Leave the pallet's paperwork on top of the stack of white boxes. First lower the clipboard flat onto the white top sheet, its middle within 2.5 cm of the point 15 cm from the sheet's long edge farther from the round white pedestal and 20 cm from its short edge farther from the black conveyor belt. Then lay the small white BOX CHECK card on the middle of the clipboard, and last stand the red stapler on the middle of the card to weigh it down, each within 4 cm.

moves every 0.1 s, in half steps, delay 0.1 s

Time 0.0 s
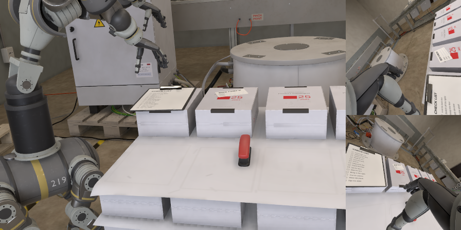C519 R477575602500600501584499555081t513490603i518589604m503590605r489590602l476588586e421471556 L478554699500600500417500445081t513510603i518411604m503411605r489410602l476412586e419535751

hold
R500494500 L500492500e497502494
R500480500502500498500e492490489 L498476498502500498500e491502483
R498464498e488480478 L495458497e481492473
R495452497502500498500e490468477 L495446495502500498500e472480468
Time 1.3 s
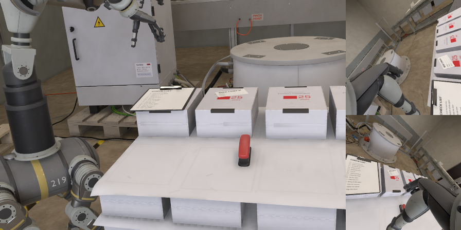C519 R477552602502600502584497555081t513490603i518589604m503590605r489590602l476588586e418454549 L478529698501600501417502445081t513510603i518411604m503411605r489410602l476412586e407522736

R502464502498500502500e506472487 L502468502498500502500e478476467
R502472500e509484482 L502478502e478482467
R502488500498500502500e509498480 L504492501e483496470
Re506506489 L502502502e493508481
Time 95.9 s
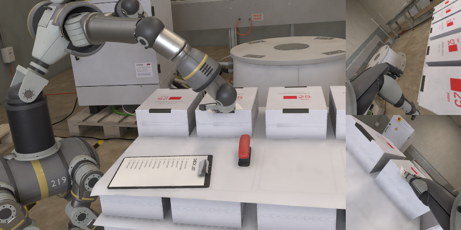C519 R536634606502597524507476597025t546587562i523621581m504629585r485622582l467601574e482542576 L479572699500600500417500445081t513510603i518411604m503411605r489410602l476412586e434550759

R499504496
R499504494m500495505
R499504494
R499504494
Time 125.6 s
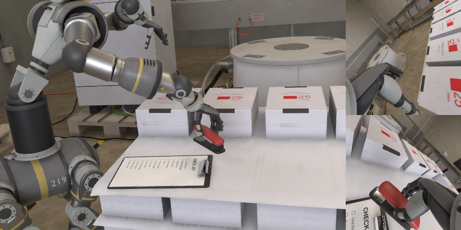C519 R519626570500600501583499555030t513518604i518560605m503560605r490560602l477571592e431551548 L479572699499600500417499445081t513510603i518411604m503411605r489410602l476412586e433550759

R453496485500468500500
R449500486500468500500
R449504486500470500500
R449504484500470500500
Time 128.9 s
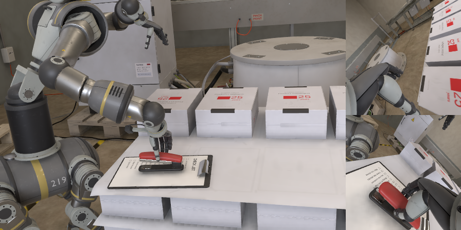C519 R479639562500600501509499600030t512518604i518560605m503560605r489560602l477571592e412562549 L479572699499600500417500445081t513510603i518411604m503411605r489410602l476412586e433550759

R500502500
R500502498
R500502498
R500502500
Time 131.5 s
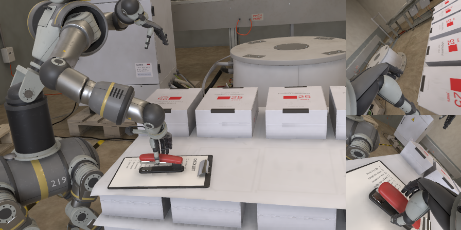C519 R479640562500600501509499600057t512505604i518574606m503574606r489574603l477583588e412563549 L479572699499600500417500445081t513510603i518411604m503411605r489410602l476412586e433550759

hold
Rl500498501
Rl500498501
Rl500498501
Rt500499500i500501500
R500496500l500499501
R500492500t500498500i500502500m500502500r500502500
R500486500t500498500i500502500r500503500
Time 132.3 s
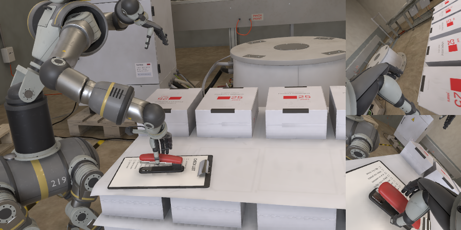C519 R479640562500600501509499600058t512504604i518574606m503574606r489574603l477580590e412562549 L479572699499600500417500445081t513510603i518411604m503411605r489410602l476412586e433550759

R498480500
R498472500t500497500i500504500m500504500r500504500l500502499
R500466500t500498500i500502500m500502500r500501500l500501500
R500460500t500495500i500505500m500505500r500504500l500503499
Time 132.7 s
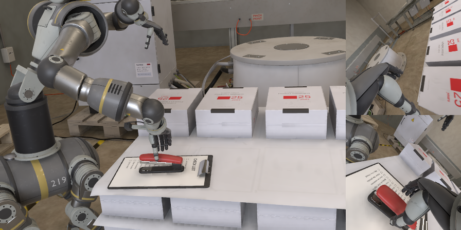C519 R479636562500600501509499600062t512502604i518577606m503577606r489578603l477580590e410561549 L479572699499600500417500445081t513510603i518411604m503411605r489410602l476412586e433550759

R500456500t500498500i500502500m500502500r500502500l500501500
R498450498500502500500t500495500i500504500m500505500r500505500l500503499
R495448497500504500500t500498500i500502500m500502500r500502499l500501500e483472497
R490442491500510500500t500495500i500505500m500505500r500505499l500503498
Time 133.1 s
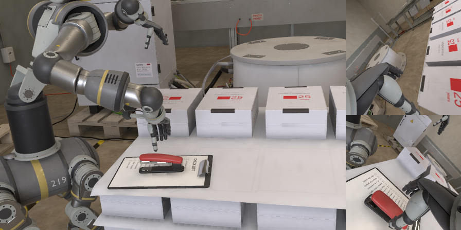C519 R479627562500600501509499600071t512498604i518581606m503581606r489581603l476583589e408557548 L479572699499600500417500445081t513510603i518411604m503411605r489410602l476412586e433550759

R488438486500516500500t500498500i500502500m500502500r500502500l500501499
R481432483500520500500t500496499i500504499m500505499r500505500l500503498
R476430480500522500500t500498500i500501500m500502500r500502500l500502499
R477434482500522500500t501496499i500503499m500504500r500504500l500503499e455468507
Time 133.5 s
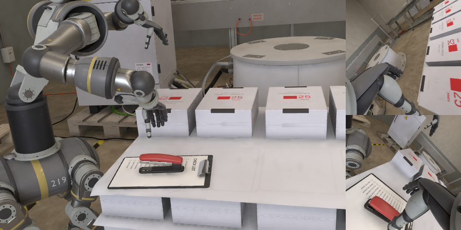C519 R476613559500600501519499598079t512494604i518585605m503585606r489586602l476585587e401551549 L479572699499600500417500445081t513510603i518411604m503411605r489410602l476412586e433550759

R479440485500522500500t501500500i499500500m501500500r501500500l500501500e461468508
R484452486500518500500t500498499i500502499m500502499r500502500l500501499
R486464490500512500500m500502499
R493482495i500503499m500502500r500502500
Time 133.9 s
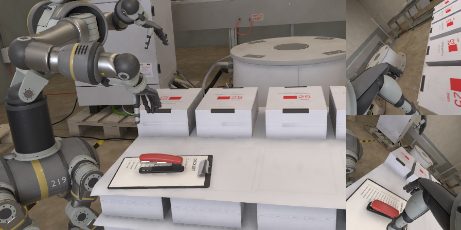C519 R472601555501600500534500594081t513491604i518586605m504588605r490588602l476587586e392545550 L479572699499600500417499445081t513510603i518411604m503411605r489410602l476412586e433550759

R498494498500502502500t500499500
R500500500
hold
hold
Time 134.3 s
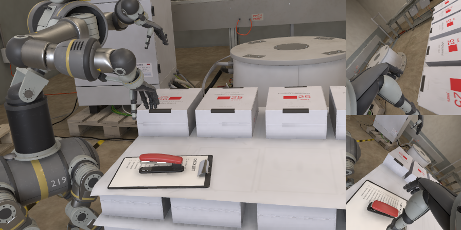C519 R471598555500600500537500593081t512489603i518589604m503590605r490590602l477585587e391544551 L479572699499600500417500445081t513510603i518411604m503411605r489410602l476412586e433550759

hold
hold
hold
hold
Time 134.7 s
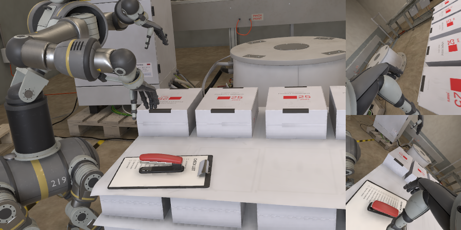C519 R471598555500600500537500593081t513489603i518589604m503590605r490590602l477585587e391544551 L479572699499600500417500445081t513510603i518411604m503411605r489410602l476412586e433550759

hold
hold
hold
hold
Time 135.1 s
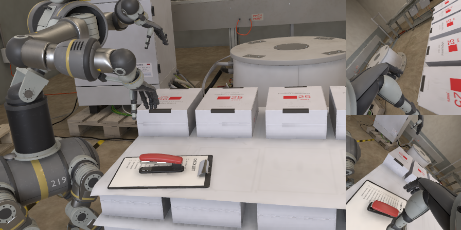C519 R471598555500600500537500593081t513489603i518589604m503590605r490590602l477585587e391544551 L479572699499600500417500445081t513510603i518411604m503411605r489410602l476412586e433550759

done
